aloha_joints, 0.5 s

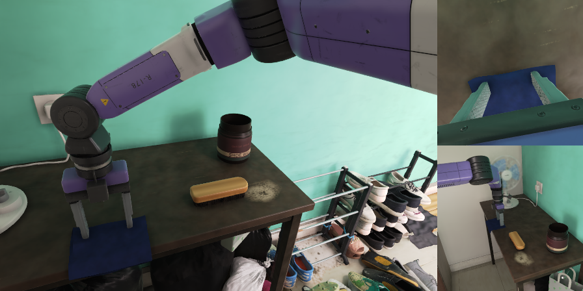R joints 50 93 -120 81 -81 61 -108, 859 -168 14, -1 1 -100, -70 -71 0, 76. Torso joints 366. Camera 496 119 443, 33 -81 -48, -92 -40 4
[0.881, 1.620, -2.096, 1.411, -1.413, 1.066, -1.890, 0.69, 0.366]

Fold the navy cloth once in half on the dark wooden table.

[0.827, 1.567, -2.069, 1.166, -1.361, 1.121, -2.072, 0.69, 0.366]
